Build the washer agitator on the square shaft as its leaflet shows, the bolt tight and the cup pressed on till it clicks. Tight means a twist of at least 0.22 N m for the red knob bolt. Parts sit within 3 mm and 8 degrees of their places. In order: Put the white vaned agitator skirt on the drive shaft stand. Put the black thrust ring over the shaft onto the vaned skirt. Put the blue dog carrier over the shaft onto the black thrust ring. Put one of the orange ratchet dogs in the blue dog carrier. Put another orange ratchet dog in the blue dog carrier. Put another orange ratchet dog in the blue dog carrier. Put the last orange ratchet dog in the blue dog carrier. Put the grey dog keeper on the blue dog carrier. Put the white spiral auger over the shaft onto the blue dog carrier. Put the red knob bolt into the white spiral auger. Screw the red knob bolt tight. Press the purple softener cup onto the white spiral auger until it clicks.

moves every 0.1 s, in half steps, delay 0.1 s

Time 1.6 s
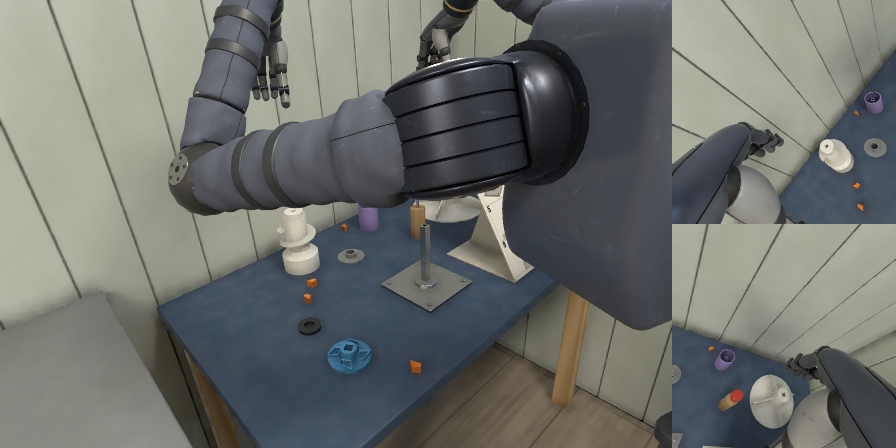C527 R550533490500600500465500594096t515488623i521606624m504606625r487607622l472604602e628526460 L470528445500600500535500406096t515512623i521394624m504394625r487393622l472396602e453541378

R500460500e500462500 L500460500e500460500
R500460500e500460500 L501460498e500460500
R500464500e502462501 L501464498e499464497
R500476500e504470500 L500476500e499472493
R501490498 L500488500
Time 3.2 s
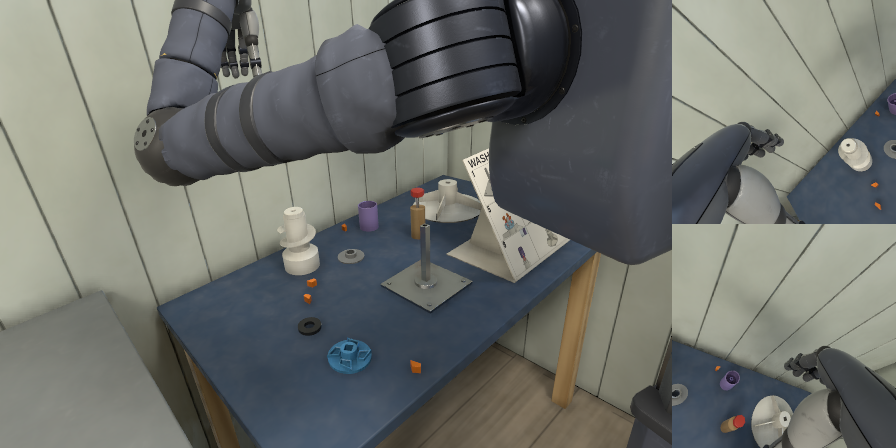C527 R526523497500600500453500588096t515488623i521606624m504606625r487607622l472604602e602516480 L452518442500600500547500412096t515512623i521394624m504394625r487393622l472396602e442531371

R497498498 B549503565
B544502559
B536502548
B524501534
R507496499 B512501516
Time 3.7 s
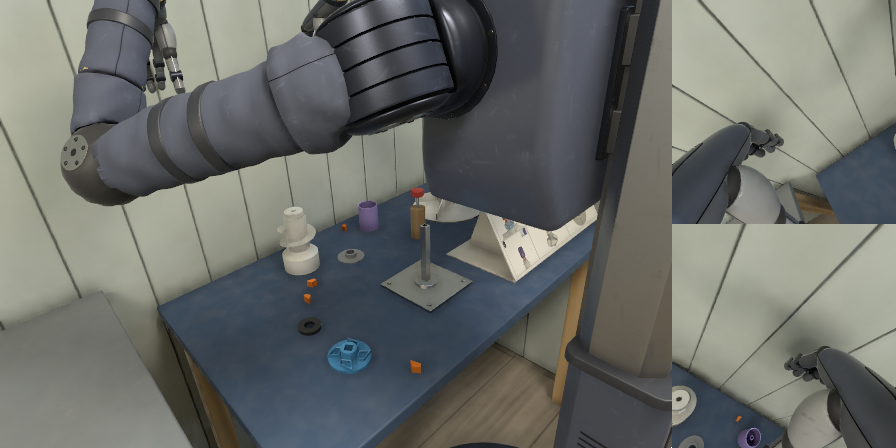C527 R482523502501600500435500576096t515488623i521606624m504606625r487607622l472604602e565516500 L422519433500600500565500424096t515512623i521394624m504394625r487393622l472396602e430531362

R511494498 L510494497
R514494498
L508496501
hold
hold
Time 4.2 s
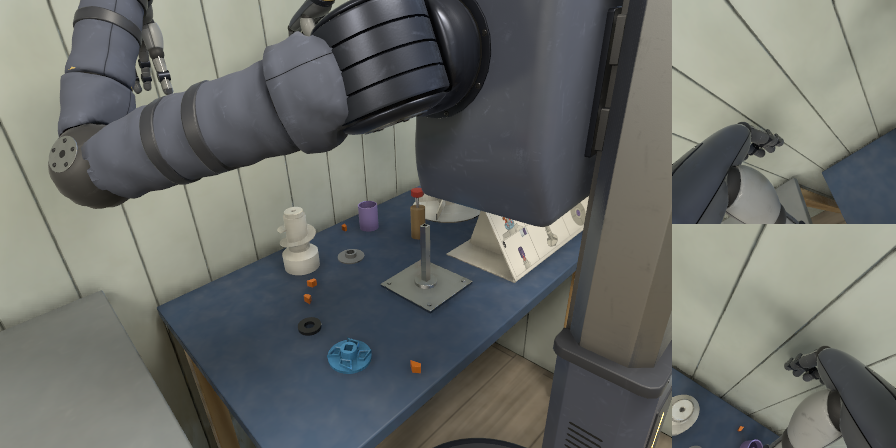C527 R481523502500600500434500575096t515488623i521606624m504606625r487607622l472604602e564516501 L422518432500600500566500425096t515512623i521394624m504394625r487393622l472396602e429531362

hold
hold
hold
hold
hold
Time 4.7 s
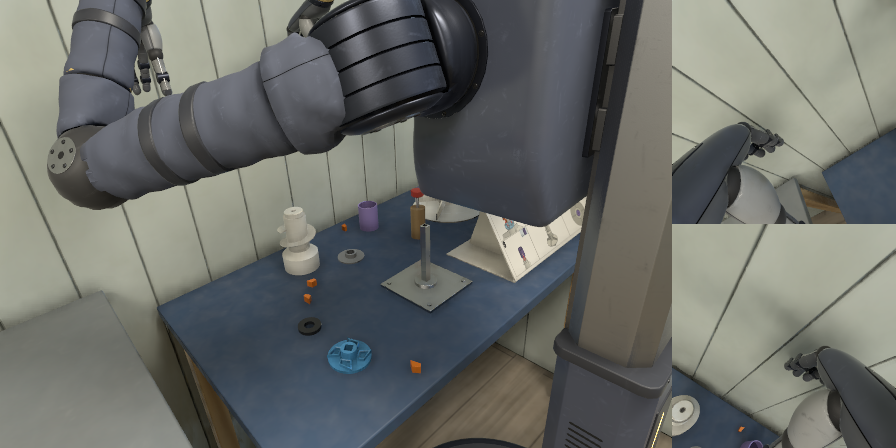C527 R481523502500600500434500575096t515488623i521606624m504606625r487607622l472604602e564516501 L421518432500600500566500425096t515512623i521394624m504394625r487393622l472396602e429531362

B500500500
Ri501500500r500495501
Rm501500500r500472499l501485506
Ri502500500m502500500r501440477l505454502
Rr502440452l507436478
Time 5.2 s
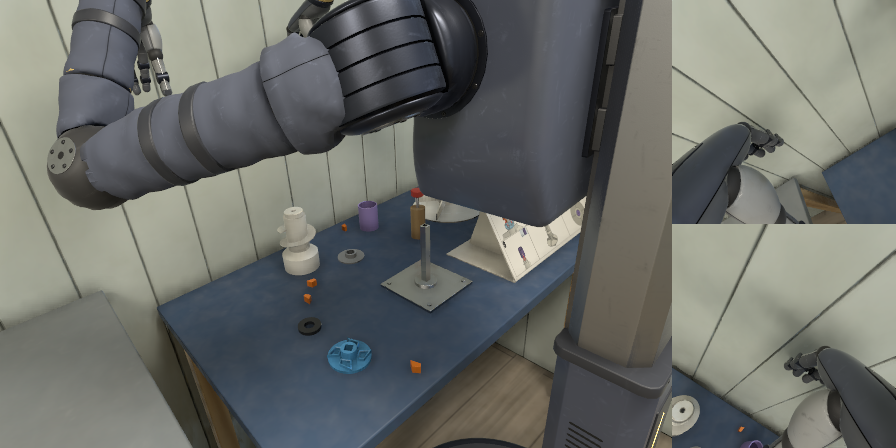C527 R480523502500600500434500575096t515488623i522605624m504606625r487589622l472596606e564516501 L421518432500600500566500425096t515512623i521394624m504394625r487393622l472396602e429531362

Rr504464447l506451454
Rl504479458
Rl501498479
Rl500502494
R508508503r500500499l500501497 L499510498500502500500
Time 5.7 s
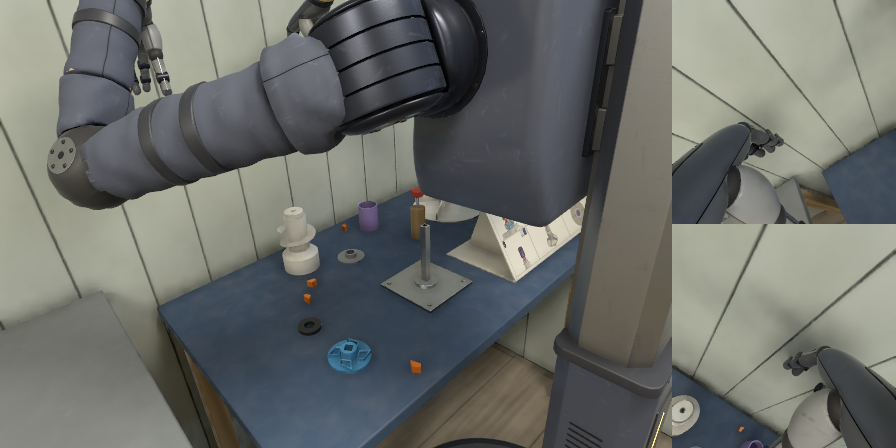C527 R480523502500600500434500575096t515488623i523606624m506606625r490540567l478538563e564516501 L421518432500600500566500425096t515512623i521394624m504394625r487393622l472396602e429531362

R524526513l500501497 L489536493500510500500e495506451
R542550519l501500498 L481566490500518500500e494508416
R552574518500498500500 L474590485500526500500e502522407
R554588511 L471602485500534500500
R552594508500496500500 L470606483500538500500
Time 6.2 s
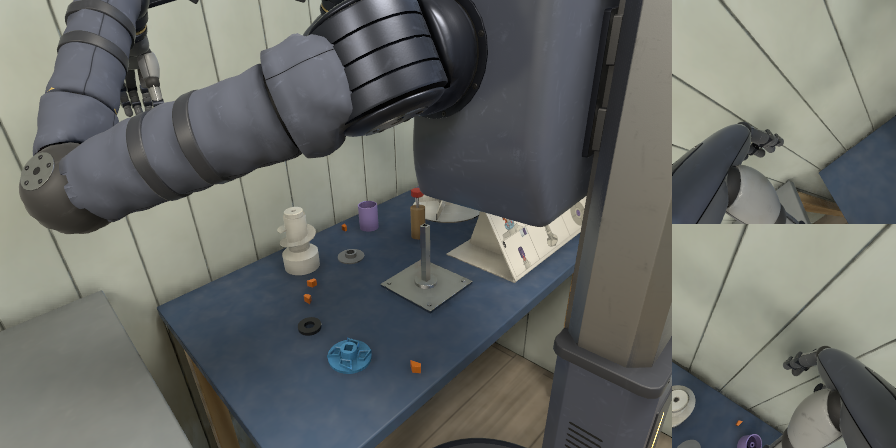C527 R491538506500600500433500575096t515488623i523606624m506606625r490540566l479539560e578526503 L416536429500600499550500414096t515512623i521394624m504394625r487393622l472396602e430536345

R552596511500494500500t500501500i501499500m500499500 L469608482502538499500
R558592516500494500500 L468606480502536499500
R568584524499492498500t500502501m500498500 L470596481501532502500
R578572536500490500500 L478576487501522502500
R583562545500488500500t500502501i500499501m500498500e612502483 L488552492500514500500
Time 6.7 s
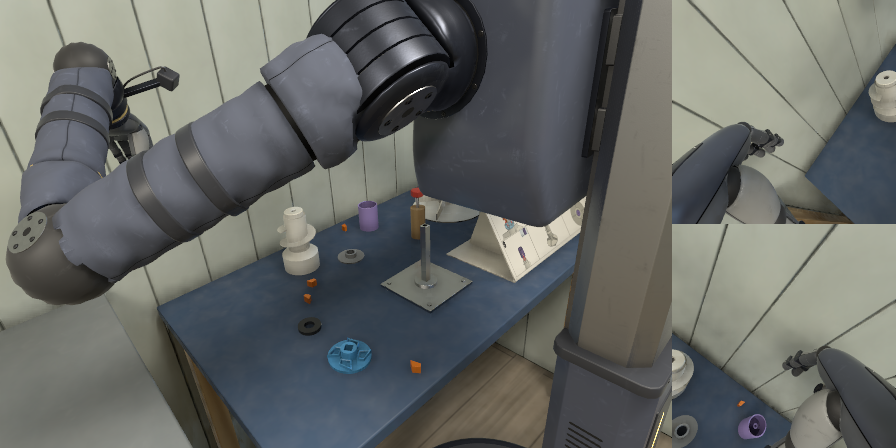C527 R505559510501600500429500571096t515489623i524604624m506605625r490540566l479539560e602537502 L409561425500600500524500403096t515512623i521394624m504394625r487393622l472396602e435544331

R585558551500486500500 L496526495
R585554554498484501500t500502501i500497501m500498500
R582550553498482501500
R581546555500480500500t500502500
R581546555500478500500t500508502i499497501m500495500r500500499l500500499
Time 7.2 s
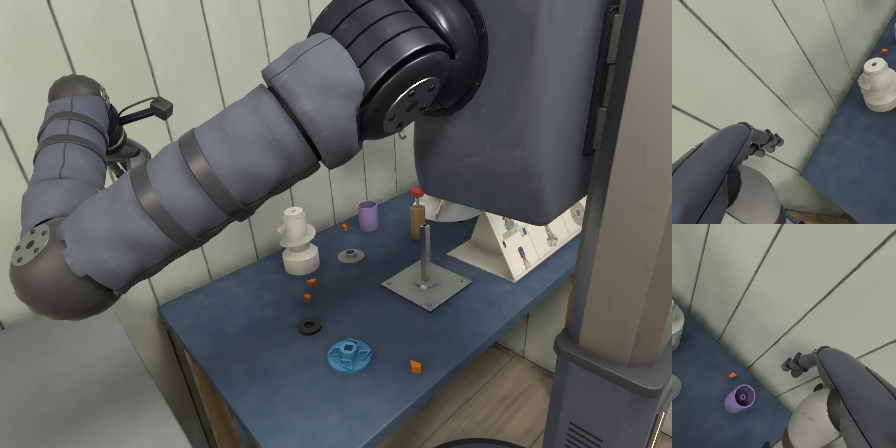C527 R529575526500600500418500558095t515492624i524602625m506602625r490540566l479539560e628533495 L408566424500600500520500402096t515512623i521394624m504394625r487393622l472396602e436545330

R581546558500476500500t500504500i500496500r500501500
R582546559500474500500t500509502i500495501r500500499
R585548559500470500500t500497499i500501499r500500501
R583550558500468500500t500501499i500498499m500497500
R582552556500466500500t500505500i500497500m500495500r500500499
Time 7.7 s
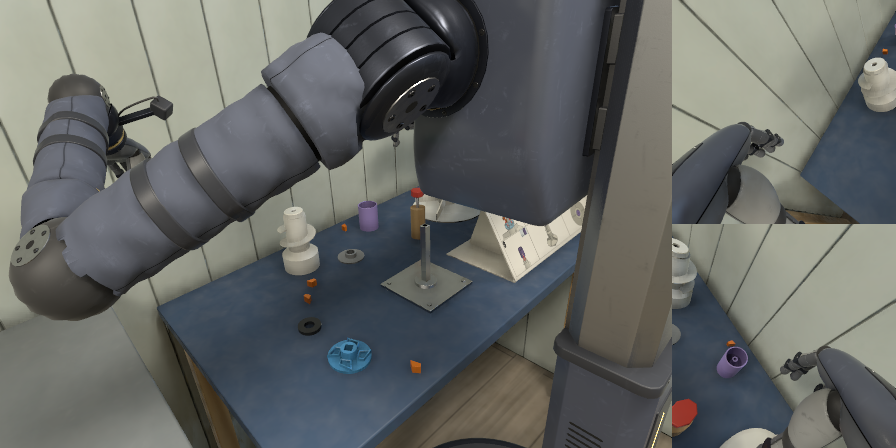C527 R549587540500600500408500538085t515498625i524598626m506598625r490540566l479539559e639529490 L408566424500600500520500402096t515512623i521394624m504394625r487393622l472396602e436545330

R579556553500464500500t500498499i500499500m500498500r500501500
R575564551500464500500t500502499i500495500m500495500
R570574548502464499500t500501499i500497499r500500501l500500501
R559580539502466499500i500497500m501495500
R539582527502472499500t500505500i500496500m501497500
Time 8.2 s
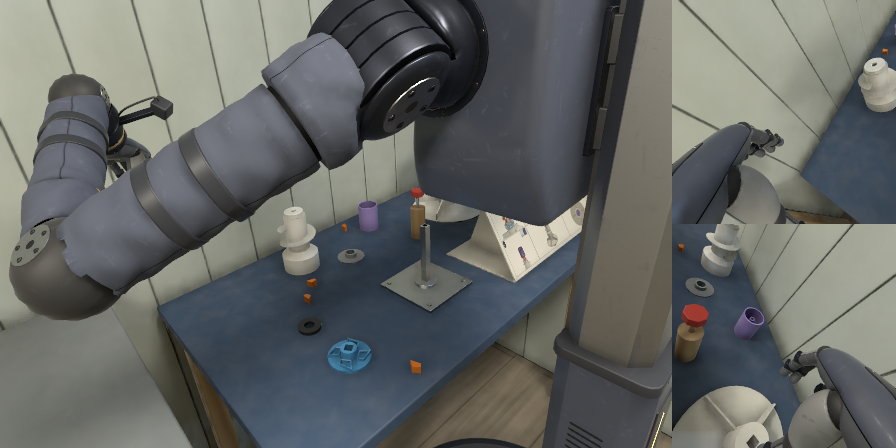C527 R569604554500600500400500507076t515501624i524592625m506591625r490540566l478539559e632538491 L408566424500600500520500402096t515512623i521394624m504394625r487393622l472396602e436545330

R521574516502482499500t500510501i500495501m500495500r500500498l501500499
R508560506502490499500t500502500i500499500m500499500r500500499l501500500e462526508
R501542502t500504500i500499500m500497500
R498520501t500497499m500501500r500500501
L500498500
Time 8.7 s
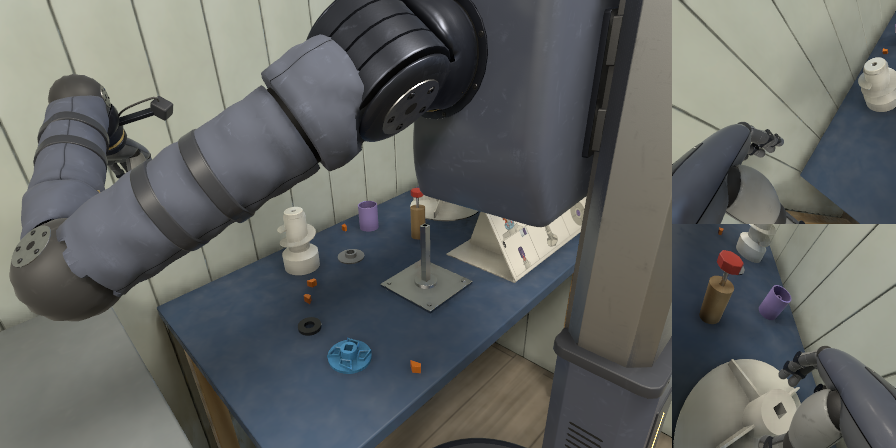C527 R573620557500600500400500495066t515507625i524589626m506587625r490540566l479539560e623545493 L408566424500600500520500402096t515512623i521394624m504394625r487393622l472396602e436545330

Rt500498500
hold
R500494500500504500500
R498480504500510500500
R493470514500518500500
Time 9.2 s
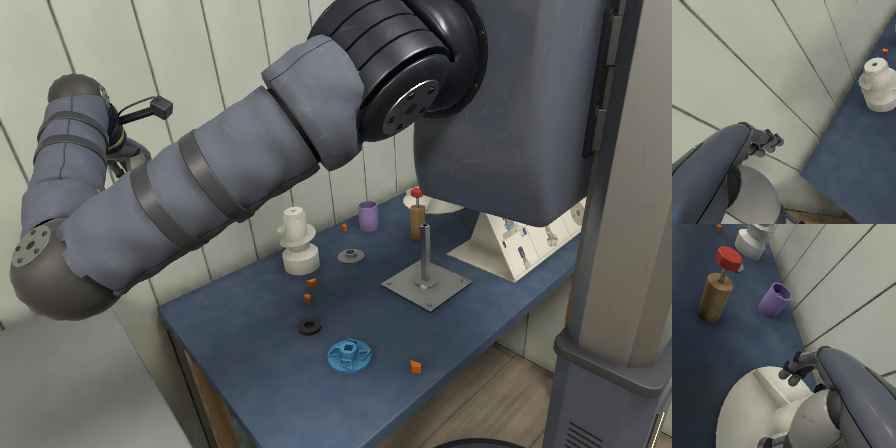C527 R573618557500600500400500499068t515505624i524588626m506588625r490540566l479539560e625544493 L408566424500600500520500402096t515512623i521394624m504394625r487393622l472396602e436545330

R488472529500532500500
R485482541500546500500
R483490548500552500500
R483498548501552502500
R485508544501548502500
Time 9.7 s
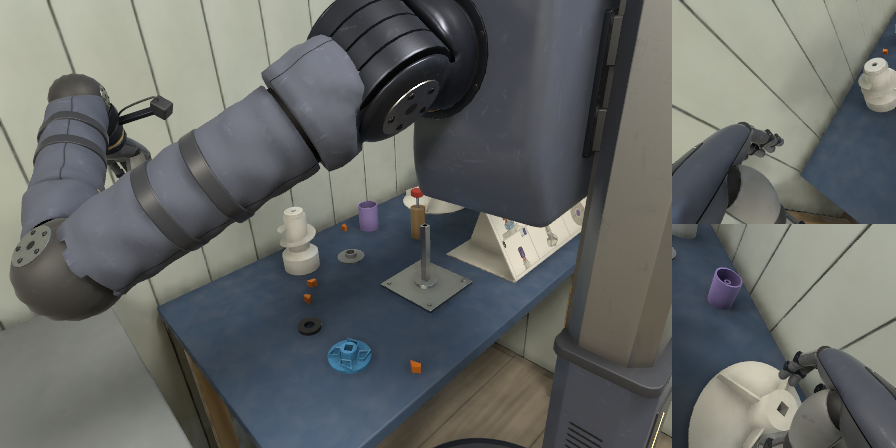C527 R569614568500600500407500537068t515505624i524588626m506588625r490540566l479539560e624542494 L408566424500600500520500402096t515512623i521394624m504394625r487393622l472396602e436545330

R489516536500540500500
R491526521502524499500
R497530505502510499500
R499520498
hold
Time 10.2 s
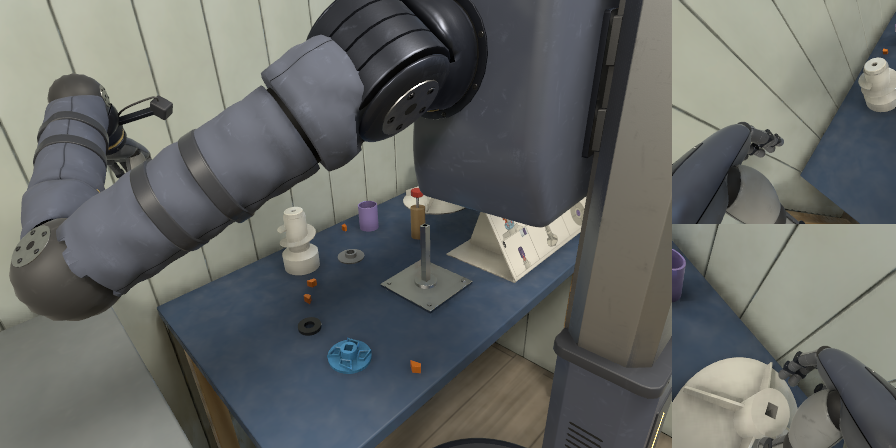C527 R567620572500600500417500555068t515505624i524588626m506588625r490540566l479539560e620545494 L408566424500600500520500402096t515512623i521394624m504394625r487393622l472396602e436545330

hold
R501516502
R503532503t500504500i500497500m500496500
R501538502t500505500i500496500m500495500
R500530500t500505500m500495500
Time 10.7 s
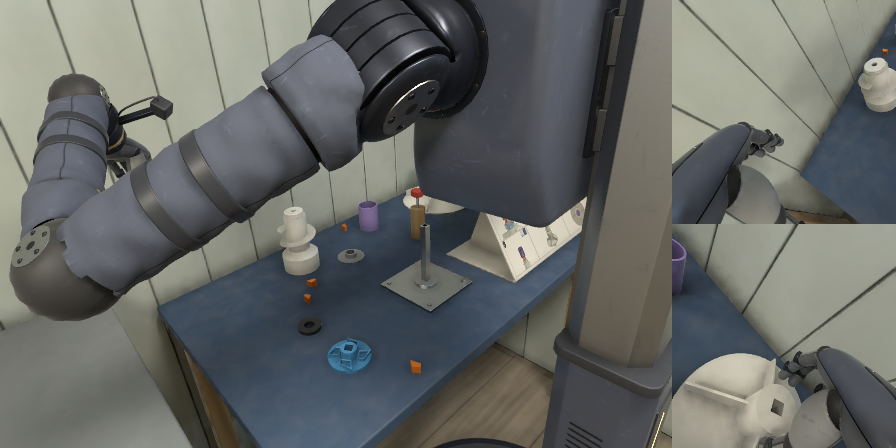C527 R567625573500600500416500555063t515508624i524586626m506585625r490540566l479539560e616548494 L408566424500600500520500402096t515512623i521394624m504394625r487393622l472396602e436545330

R499518498t500505500i500496500m500495500
Rt500504500i500496500m500495500
Rt500504500i500496500m500495500
R500500500t500499500i500495500m500495500
Ri500495500m500495500
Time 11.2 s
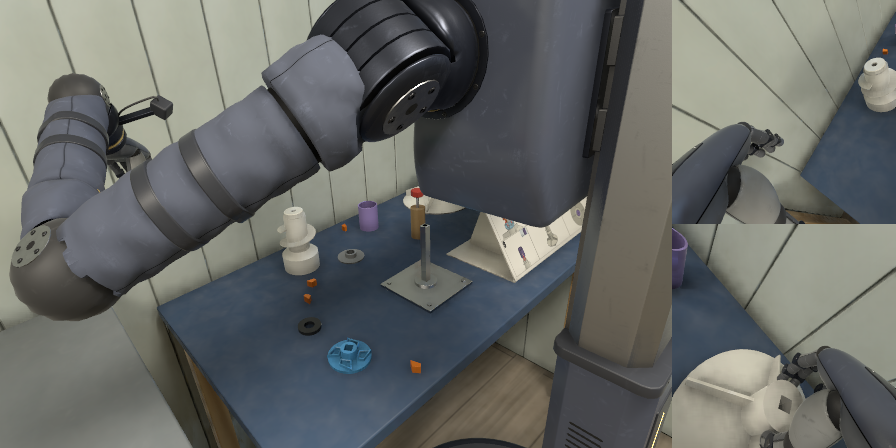C527 R567627573500600500416500555054t515511624i524580626m506579625r490540566l479539560e615549494 L408565424500600500520500402096t515512623i521394624m504394625r487393622l472396602e436545330

Ri500495500m500501500
Ri500494500m500501500
Rt500502500i500499500m500499500
R502496499t500511499i500495499m500493499r500500498l500500499
R502480499t501522497i499491498m500489497r500500497l500500497e517482504
R502458499500498500500t502528495i499486497m500487496
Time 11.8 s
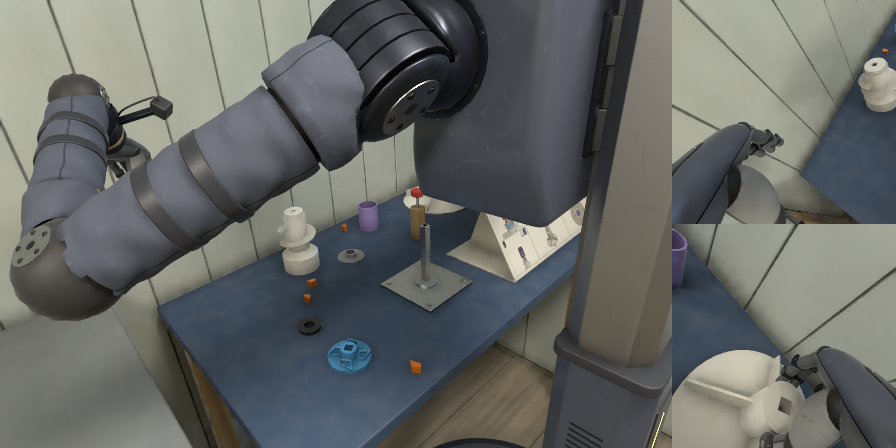C527 R567627573501600500416501555051t515511624i524576626m506577626r490540566l479539559e616548494 L408566424500600500520500402096t515512623i521394624m504394625r487393622l472396602e436545330

R499430498501480502500r500500497l501500497
R495414491500460500500t502528495i498485497m499486496r500500497l501501497
R491412487500448500500
R487418482498444501500i498486497r500500497l500500498
R484424475498440501500r500500497l500500498
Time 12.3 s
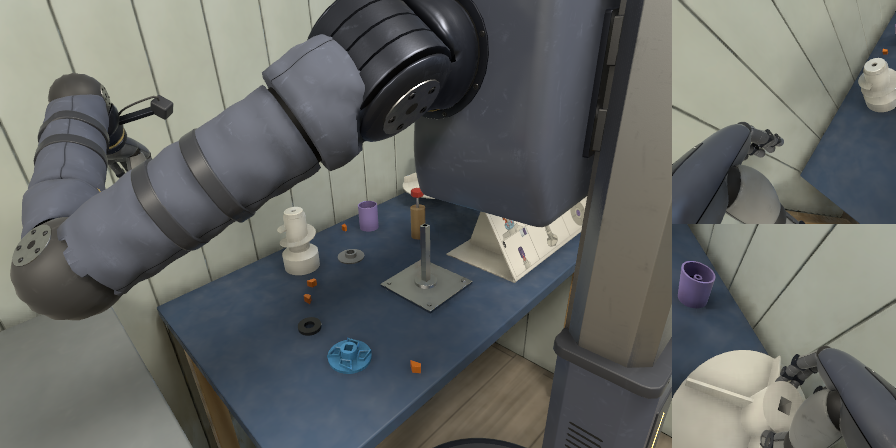C527 R566607570501600500403500523049t515512624i523575625m506576625r490540561l479540555e618540497 L408565424500600500520500402096t515512623i521394624m504394625r487393622l472396602e436545330

R480430470500440500500
R477434464500440500500r500501497l500501498
R473436460498440501500
R471440457498440501500
R470446455499438498500r499501499l500501499e468474514
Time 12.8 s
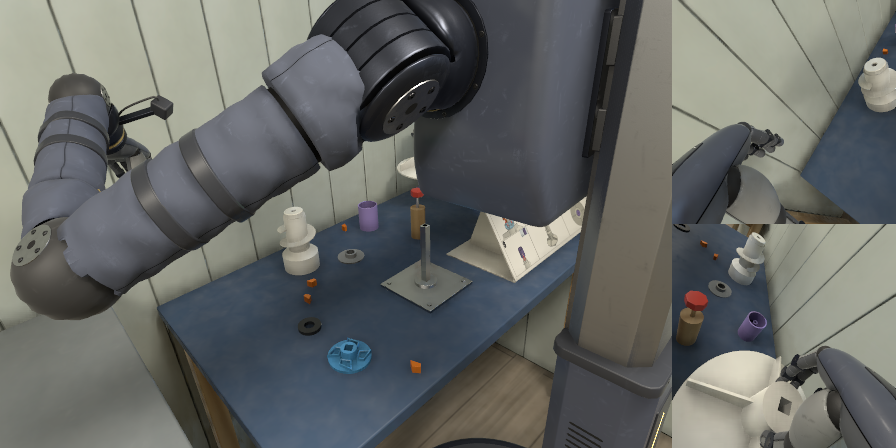C527 R561592562500600501403500474049t515512624i523575625m506576625r490541557l479541552e613535500 L408565424500600500520500402096t515512623i521394624m504394625r487393622l472396602e436545330

R468450451499438498500
R465450446498440501500
R464450442498440501500t501528494r500502499
R464450439499440498500
R461450436499440498500
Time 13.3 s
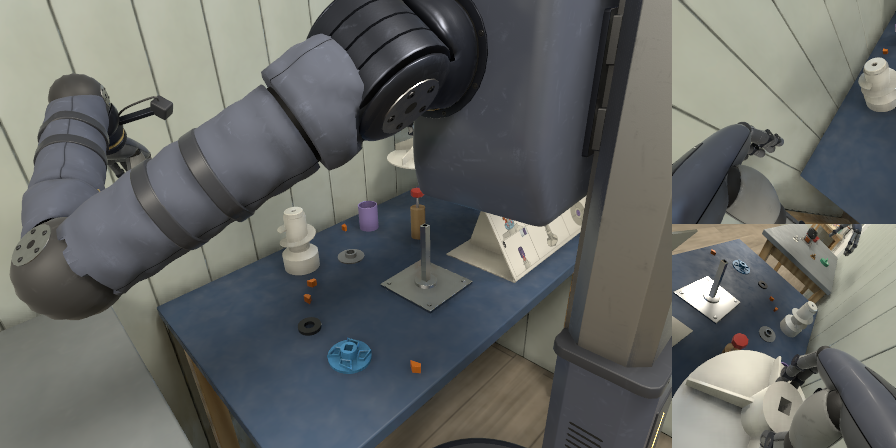C527 R552579549500600501432500427049t515512624i524575625m506576625r490542556l478541551e606531503 L408566424500600500520500402096t515512623i521394624m504394625r487393622l472396602e436545330

R461452433499440498500
R459456427500440500500e477488507
R455460420498440501500e481474508
R455460413497442500500e481466508
R455460407499444498500e479458510
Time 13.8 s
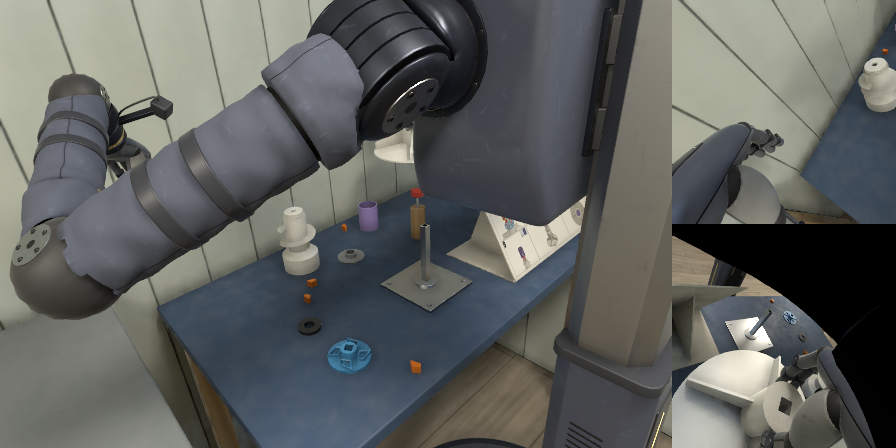C527 R542568529500600501480501402049t515512624i524575625m505576625r490543556l478541551e601526505 L408566424500600500520500402096t515512623i521394624m504394625r487393622l472396602e436545330

R452460404500448500500e478454508
R451462405498452501500e470450507
R452466404497458500500e463452506
R458470402497462500500e463468503
R464472396500466500500e464480501
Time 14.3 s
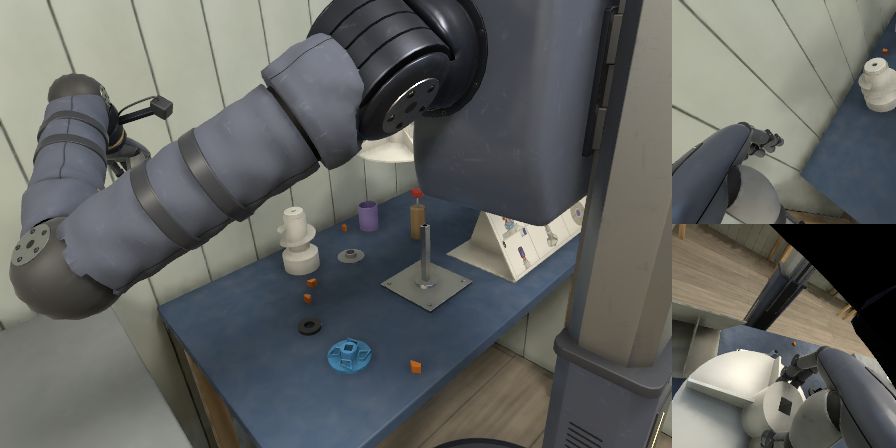C527 R530559504500600500524500403048t515513624i524575625m505576625r490543556l478541551e593514506 L408565424500600500520500402096t515512623i521394624m504394625r487393622l472396602e436545330

R470476394500470500500e463490500
R476482392497476500500e465498499
R483490391497480500500e466502497
R500504392500482500500e477506498
R517516396498484501500e492510499
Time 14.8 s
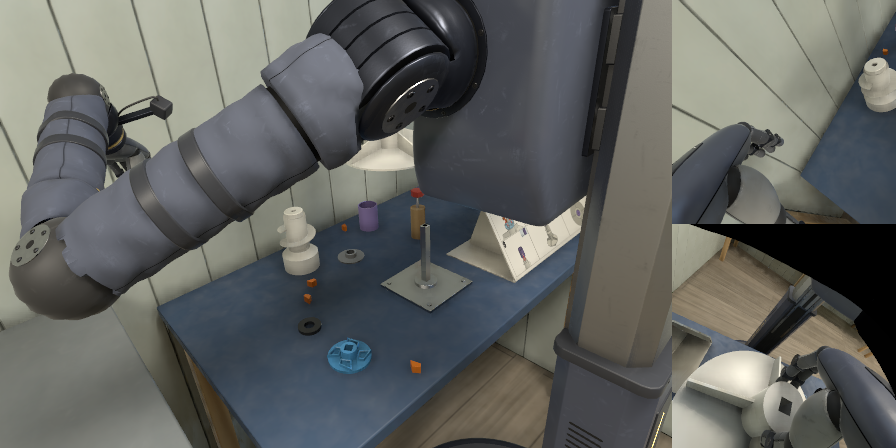C527 R524555476500600501548500412048t515513624i524575625m505576625r490543556l478541551e584514506 L408565424500600500520500402096t515512623i521394624m504394625r487393622l472396602e436545330

R537536411498488501500e507522499
R548552427498490501500t500527495m501486496e521526500
R551572446497494500500
R544584465499496498500
R530582480
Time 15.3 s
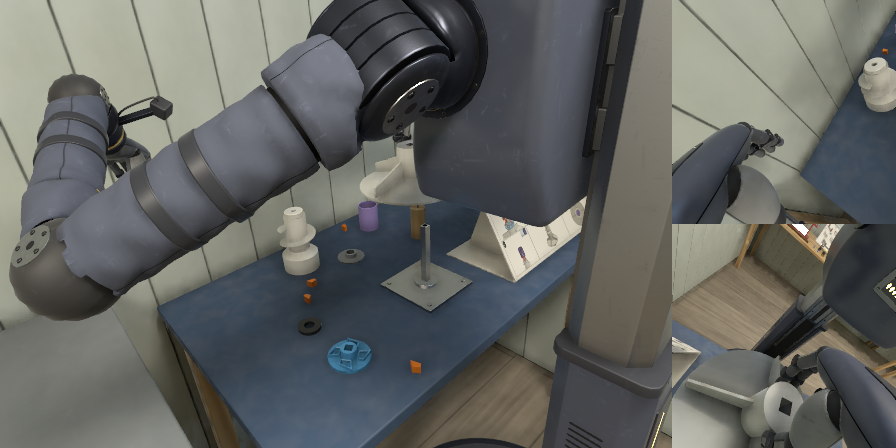C527 R534569456500600500556500417049t514512624i524575625m507576625r490543556l478541551e589522505 L408566424500600500520500402096t515512623i521394624m504394625r487393622l472396602e436545330

R517574489498498501500
R508558494
R503540497500500500500e500514497
R500518500t503528495e497502500
R499504498
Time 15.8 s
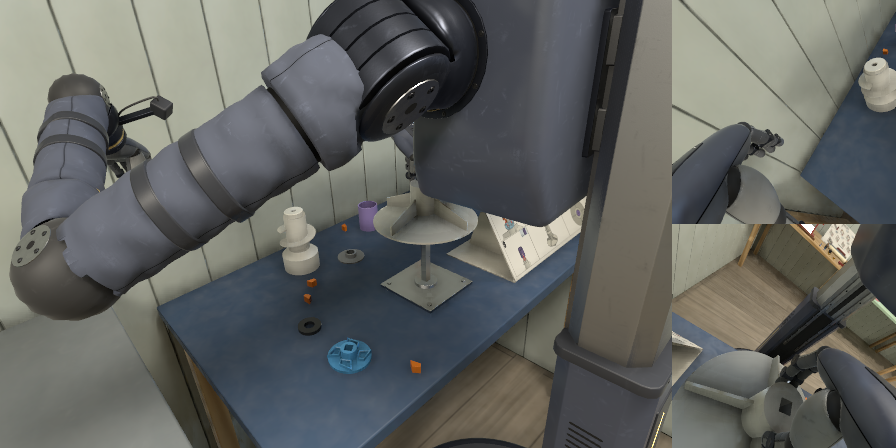C527 R538585454500600500557500418049t514512624i524575625m507576625r490543556l478541551e590529504 L408566424500600500520500402096t515512623i521394624m504394625r487393622l472396602e436545330

hold
hold
R503504500500502503500
R506510500500504503500
R506512500
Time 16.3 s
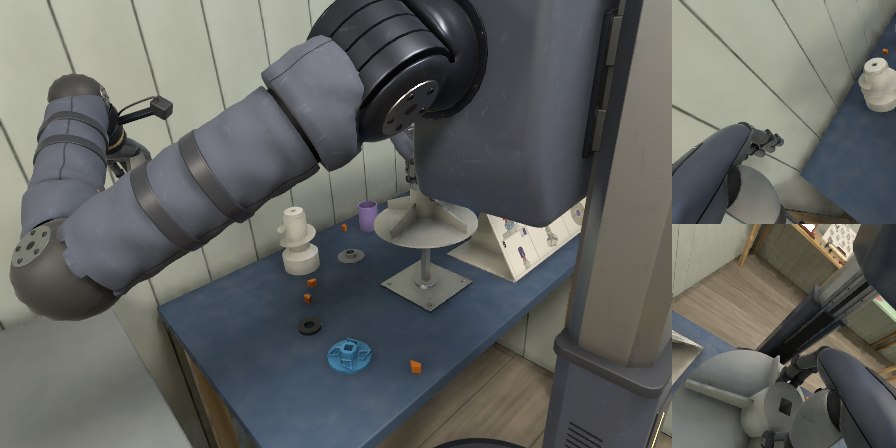C527 R538587454499600500556501417049t515512624i524575625m507576625r490543556l478541551e591529504 L408566424500600500520500402096t515512623i521394624m504394625r487393622l472396602e436545330

R503512500498502501500
R501512502
R500510500
R500506500
hold
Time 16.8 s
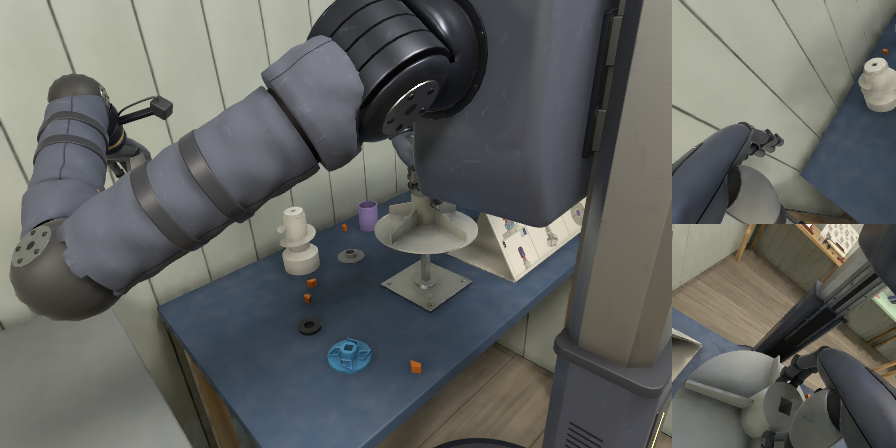C527 R538590454498600499555500416049t515512624i524575625m507576625r490543556l478541551e592531504 L408566424500600500520500402096t515512623i521394624m504394625r487393622l472396602e436545330

hold
hold
R502518499
R502540496
R500556497
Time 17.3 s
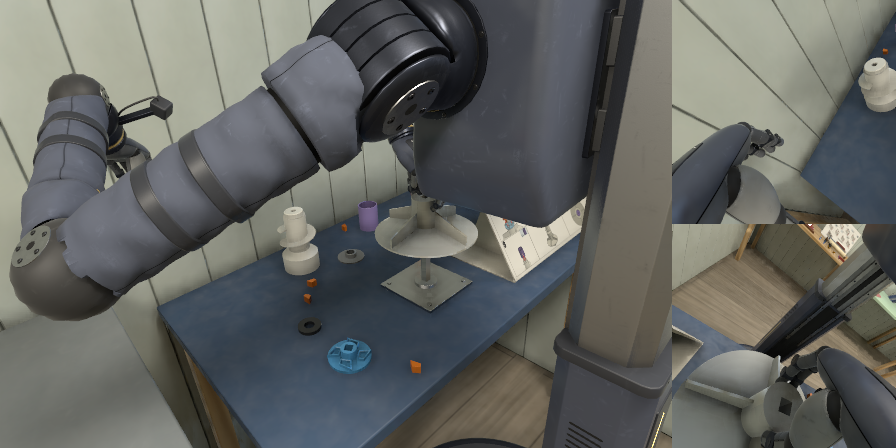C527 R538595454498600499555500416049t515512624i524575625m507576625r490543556l478541551e592533503 L408566424500600500520500402096t515512623i521394624m504394625r487393622l472396602e436545330

R499562498t503528495m499486496
R500566500e491522492
R502566499
R503564500
R501562502
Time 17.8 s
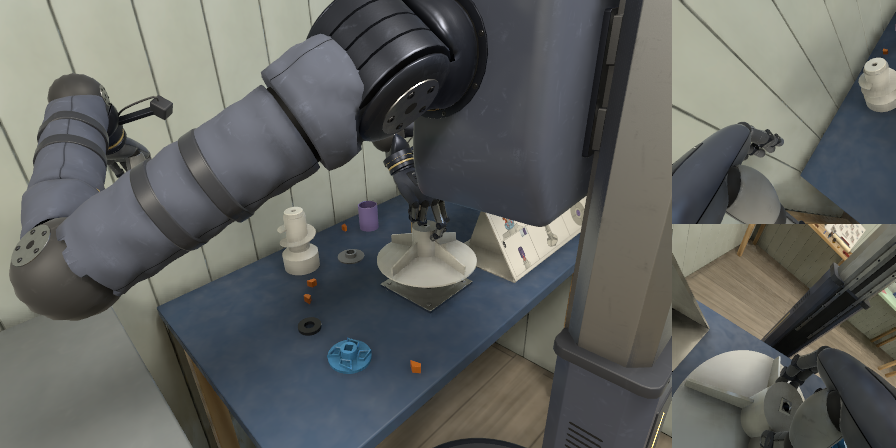C527 R538613454498600499555500416049t515512624i524575625m506576625r490543556l478541551e590540501 L408566424500600500520500402096t515512623i521394624m504394625r487393622l472396602e436545330

R501552502
R503540500t502521497i499490499m500490498
R503526500t501507499i500497499m500496499
R503518500t500499500i500501500m500501500
Rt500498500i500502500m500502500
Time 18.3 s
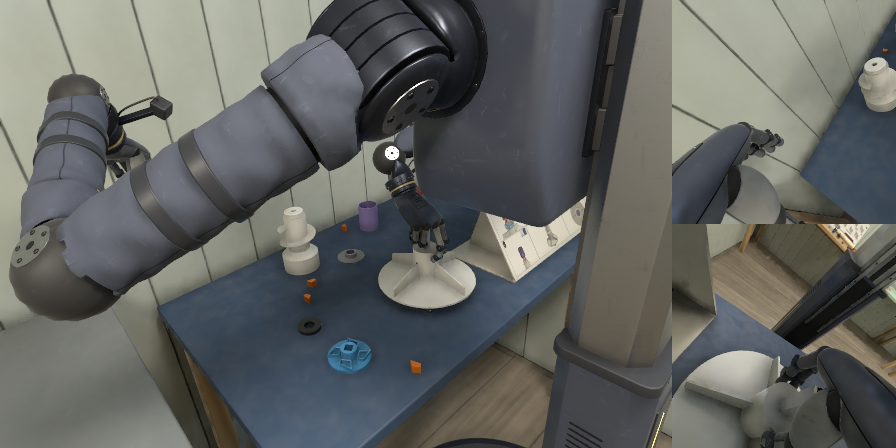C527 R538623454498600499555500417051t515511624i524575625m506576625r490543556l478541551e589545499 L408566424500600500520500402096t515512623i521394624m504394625r487393622l472396602e436545330

R501498502t501497500i500504500m500503500
R500480500t501497500i500505500m500504500
R498458501t501492500i500511500m500510500r500498503l500499502
R498430501t500496500r500497504l501498505
R500412500r500499505l500499504e507456518
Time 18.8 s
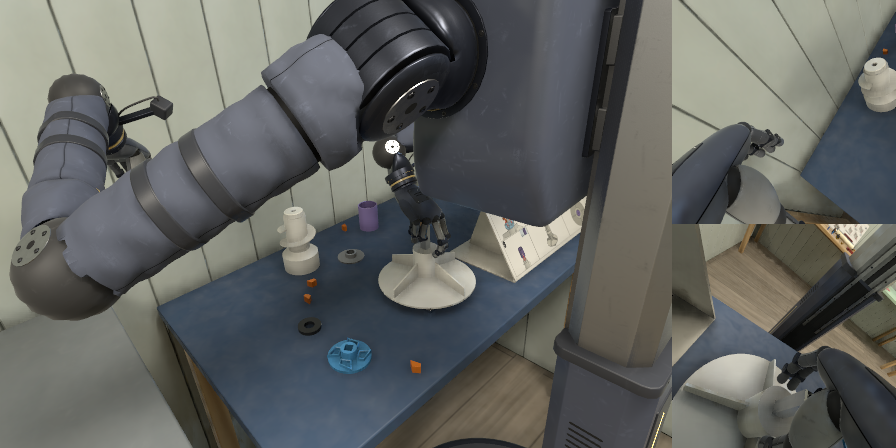C527 R538615454498600499555501416068t515504624i524586625m506586626r490541558l478540553e591542500 L408566424500600500520500402096t515512623i521394624m504394625r487393622l472396602e436545330

R497404497502502499500t500501500r500499503
R490410495502506499500t500502500r500500502l500500502
R463436484499512498500r500500502
R431464472499518498500t500502500i500499500m500499500r500500505l501499504
R411492463499524498500r500500502l500500502
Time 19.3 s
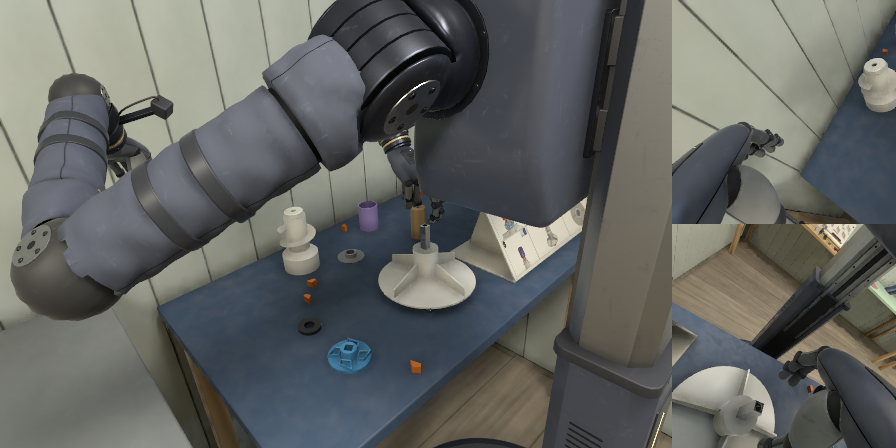C527 R531595451499600500548501412068t515506624i524588625m506588626r490541563l478539557e586535503 L408565424500600500520500402096t515512623i521394624m504394625r487393622l472396602e436545330

R403512460499528498500r500500503l501500502e423516484
R403526460500532500500
R405530463500532500500t500501500i500499500
R408538460498534501500m500499500
R407542458498534501500
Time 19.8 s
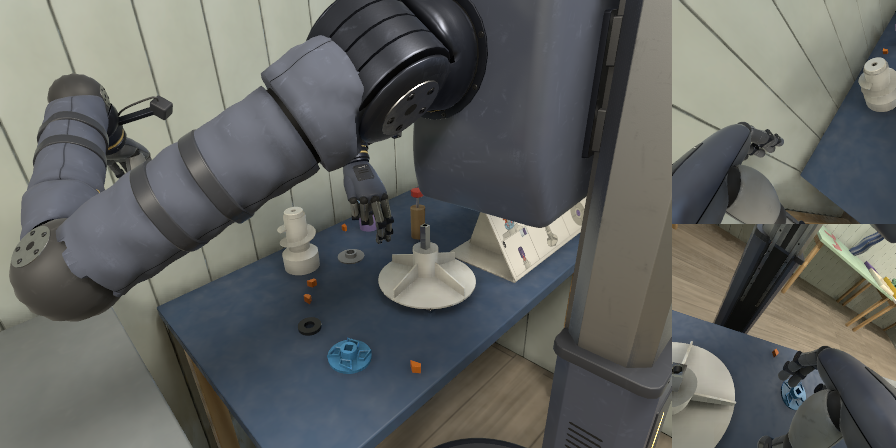C527 R505601440500600499521499402065t516507624i524586625m506587626r490541566l479539559e566541496 L408565424500600500520500402096t515512623i521394624m504394625r487393622l472396602e436545330

R410548459500534503500t500506500i500497500m500497499r500500499l500500499e442528463
R412552462500534503500t499501500i500499500m501500500r500499500l500499500
R418556465501534502500t500506500i500497500m500497500r500500499l500500499
R420560465500532500500t500499500i500500501m500499500r500500501l500500501
R424570470498530501500t500499500i500500501m500499500
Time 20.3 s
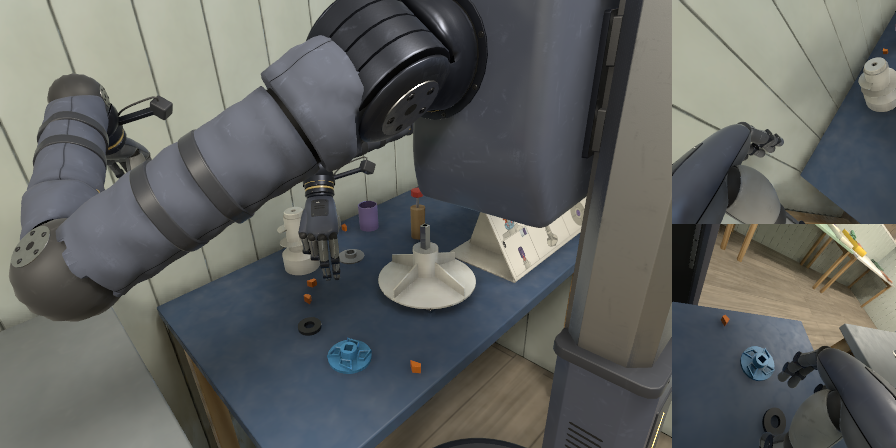C527 R482615430501600499491499400058t515511624i524584625m506584625r490540565l479539559e551550484 L408565424500600500520500402096t515512623i521394624m504394625r487393622l472396602e436545330

R430578476500528503500i500501500
R450580482501522502500t500499500i500500499e470534447
R470574486501516502500e481530456
R488562495e493526467
R497548497500504503500e498520476
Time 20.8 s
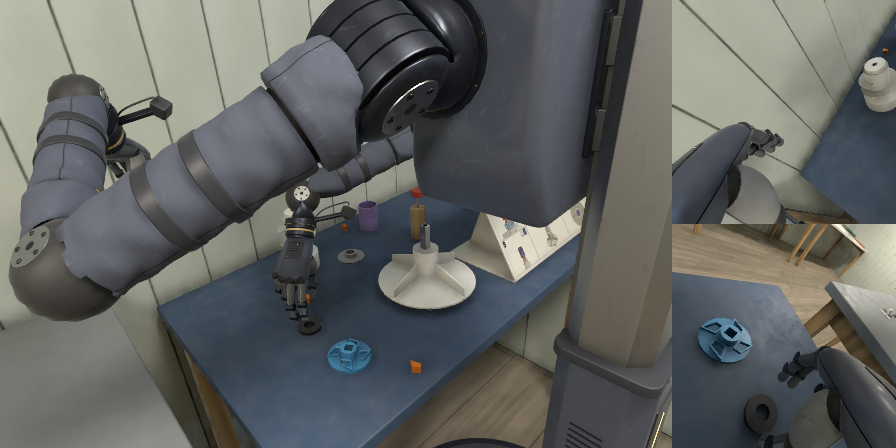C527 R471634425500600498474498403061t515509624i524584625m506584625r490540566l479539560e544559470 L408566424500600500520500402096t515512623i521394624m504394625r487393622l472396602e436545330

R500526500e500510487
Re502504496
hold
hold
R502512499
R500524497t500504500i500495500m500496500
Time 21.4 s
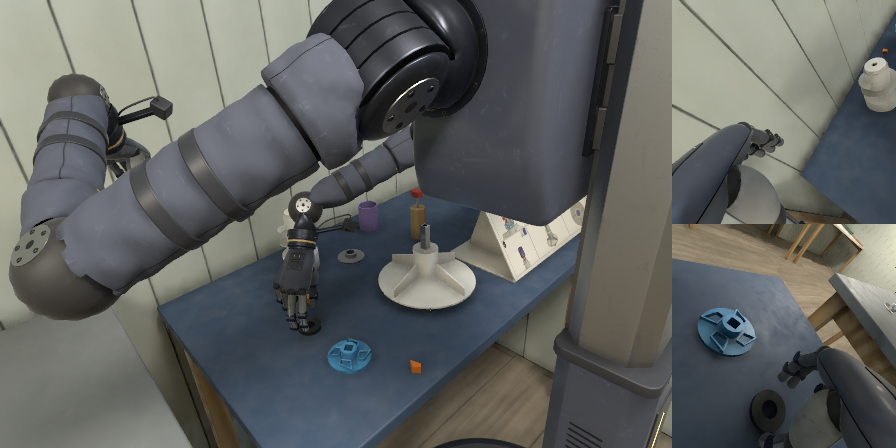C527 R470638425499600498473498404061t515509624i524584625m506584625r490540566l479539560e544560468 L408566424500600500520500402096t515512623i521394624m504394625r487393622l472396602e436545330

R500526497t500506500i500493500m500493500
R500522500i500497500m500498500r500500499l500500499 L500500500
R500514500t500502500i500498500m500497500r500499500l501500500
Rt500504500i500495500m500495500
Ri500495500m500495500
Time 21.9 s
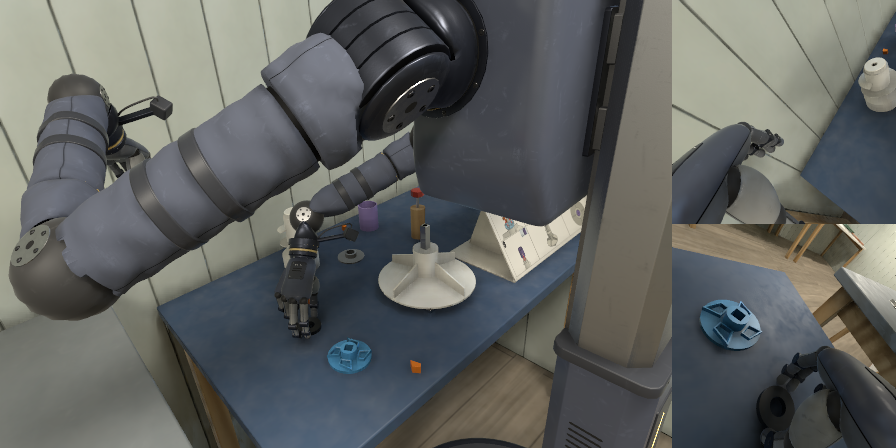C527 R470642424499600498473498404050t516514624i524578625m506578625r490540566l479539560e543562465 L408565424500600500520500402096t515512623i521394624m504394625r487393622l472396602e436545330

Ri500495500m500496500
Rt499501500i500501500m500499500r500501500
Rt500505499i500499500m500498499r500501498l500500499
Rt500506499m500498499r500500497l500500497
Rt500507500i500497500r500500497
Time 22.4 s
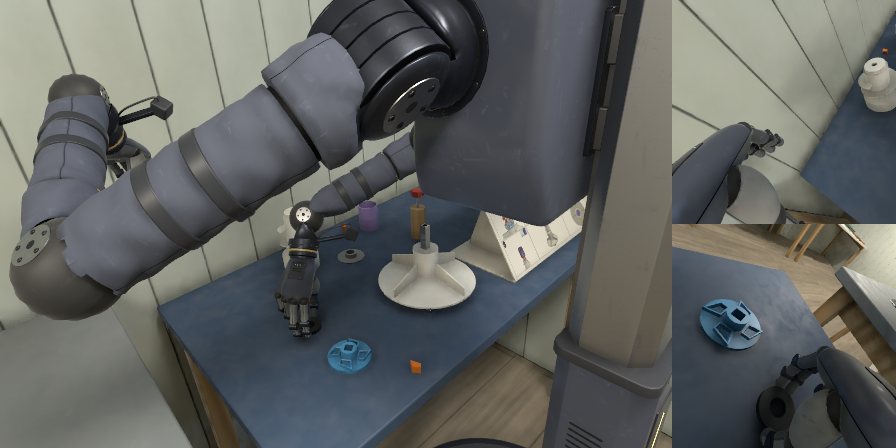C527 R470643425499600499473499404047t516514624i524575625m506575625r490540565l479539559e543562465 L408566424500600500520500402096t515512623i521394624m504394625r487393622l472396602e436545330

R502500499m500498500r500500497
R502482499500498500500r500500497l500500498
R506458500500496500500m500497500r500500497l500500498
R522432510500492500500t500506499i499497499m500496499r500501498l500500498
R542420522500486500500r500501498l500501498e531462568
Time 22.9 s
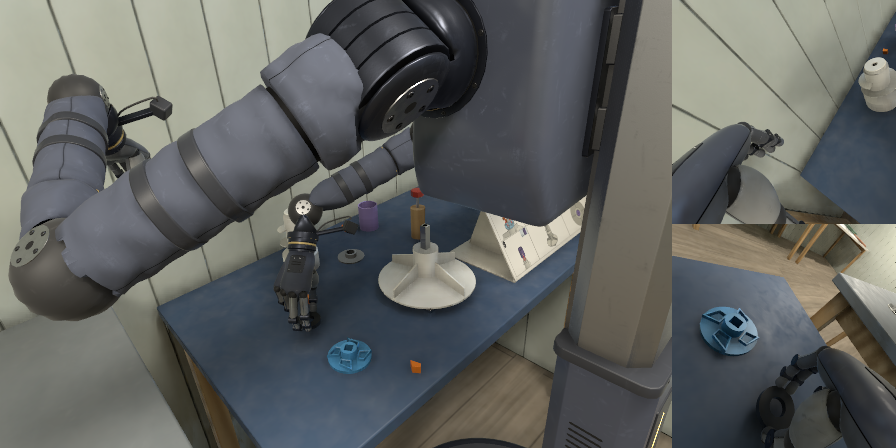C527 R472635425499600499476499403045t516515625i524575625m506575625r490540561l479539555e546559471 L407566424500600500520500402096t515512623i521394624m504394625r487393622l472396602e436545330

R559418529500482500500e541458573
R570420530499480498500e548460569
R578426530499478498500e553462562
R581430531499476498500e555462555
R584432534499474498500e558462550
